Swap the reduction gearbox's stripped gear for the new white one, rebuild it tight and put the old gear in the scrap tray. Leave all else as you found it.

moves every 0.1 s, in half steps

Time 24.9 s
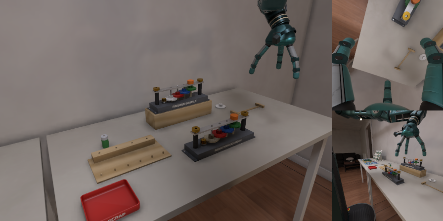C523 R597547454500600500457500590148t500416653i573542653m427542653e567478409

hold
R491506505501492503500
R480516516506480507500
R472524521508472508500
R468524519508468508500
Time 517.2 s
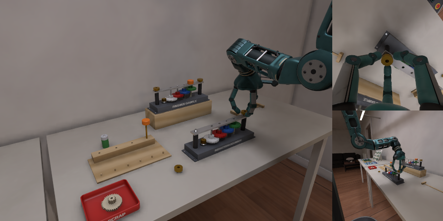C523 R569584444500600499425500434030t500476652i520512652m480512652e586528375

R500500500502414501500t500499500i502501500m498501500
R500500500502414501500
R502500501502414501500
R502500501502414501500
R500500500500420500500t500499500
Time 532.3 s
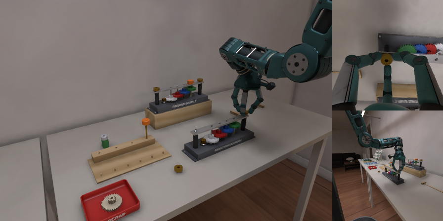C523 R569583444500600499400500495028t500476652i519511651m482511651e581525384

R500500500500482500500t500499500
R500500500502446501500i502501501m498501501
R501500498502422501500i502501501m497502501
R503500497500414500500t500499500i502501501
R503498499500414500500m498501501
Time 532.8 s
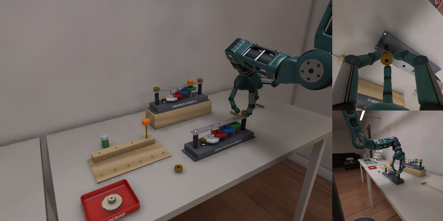C523 R569583444500600499420500440032t500475652i521512652m479512652e585528377

R502500501502414501500
R502500501502414501500i501501500
R503500499500414500500
R503500499500414500500
R502500501502414501500
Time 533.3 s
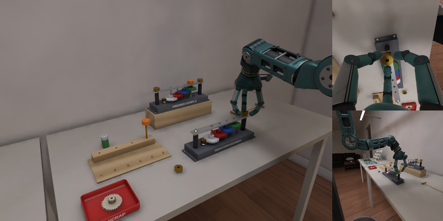C523 R569583444500600499488499401034t500474652i522513652m478513652e591529366

R501500503502434501500
R502498501502468501500
hold
R500502500
Rt500504500i496498500m504498500
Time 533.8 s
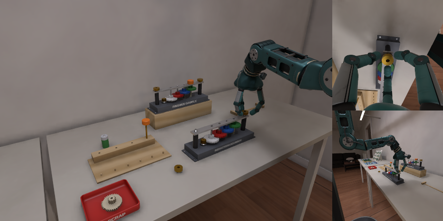C523 R570583444500600500510500401034t500474652i522513652m478513652e592529364

R500500500
Ri496498500m504498500
Rt500504501i496498500m504498500
Ri500500501
Rt500499500i499499499m501499499
Rt500510494i484491491m516491491
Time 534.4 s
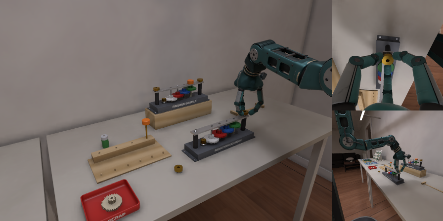C523 R570583444500600500510500400025t500480653i519511653m482510653e592529364

Rt500518489i474485483m524486484
R500500500500512500500t500519490i474485484m525486484
R500498500500532500500t500522488i471483480m528484480
R500498500500548500500t500524487i470483478m530483478
R499500502500554500500
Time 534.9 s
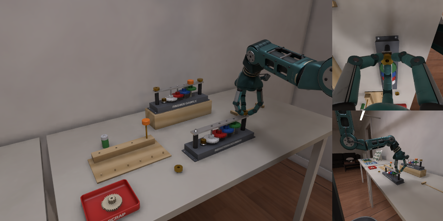C523 R570584444500600500489500401020t500481651i516509651m485509651e592529365

R499498502501554498500i471483479
R499498502501554498500t500525486i469482477m531482477
R499500502500554500500t500528482i466480472m534480472
R499500502500554500500t500523487i471483479m528483479
R500500500500554500500t500526484i468481475m532481475
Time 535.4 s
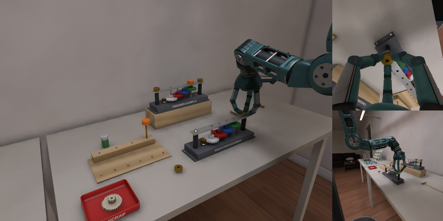C523 R569584444500600501442501418020t500481651i516509651m485509651e589529370

R500498500500554500500t500529482i465479471m535479471
R500498500498554499500t500532479i462478466m538478466
R500500500498554499500t500528483i467480473m533480473
R500498500500554500500t500523487i472483480m528483480
R500498500500554500500i473483480m527483480
